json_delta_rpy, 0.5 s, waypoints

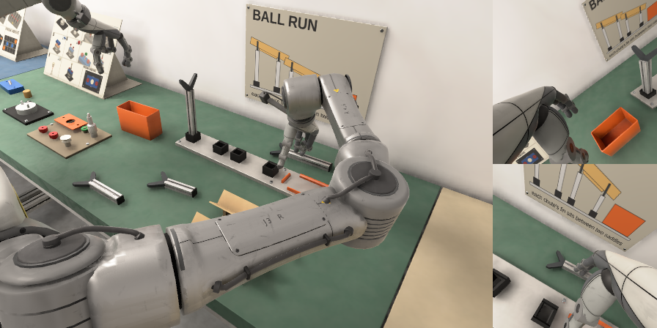R 739 -121 854, -19 14 -97, 98 3 -19, 104, tips 9 -10 133, 26 112 135, 7 113 135, -11 44 71. L 610 427 1014, -1 1 -100, -100 -2 1, 69, tips 12 -8 134, 25 -94 135, 7 -94 135, -11 -44 71. Base. Camera 41 -498 1387, 65 49 -58, 61 -79 1

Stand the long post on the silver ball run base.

{"right": {"position": {"x": 42.7, "y": 8.3, "z": 28.3}, "rotation": {"roll": -22.5, "pitch": -7.8, "yaw": 6.4}, "thumb": {"thumb_x": 0.0, "thumb_y": 0.2, "thumb_z": 0.1}, "ring": {"ring_x": 0.0, "ring_y": 0.0, "ring_z": -0.1}}, "left": {"position": {"x": -0.5, "y": -0.2, "z": -0.5}, "rotation": {"roll": 0.0, "pitch": -0.1, "yaw": 0.0}, "grip": 0.66, "thumb": {"thumb_x": 0.3, "thumb_y": 0.2, "thumb_z": 0.0}, "index": {"index_x": 0.0, "index_y": -0.2, "index_z": 0.0}, "middle": {"middle_x": 0.0, "middle_y": -0.2, "middle_z": 0.0}, "ring": {"ring_x": 0.0, "ring_y": 0.0, "ring_z": 0.1}}, "base": {"forward": 0.1, "left": -0.1, "turn_left": 0.0}}
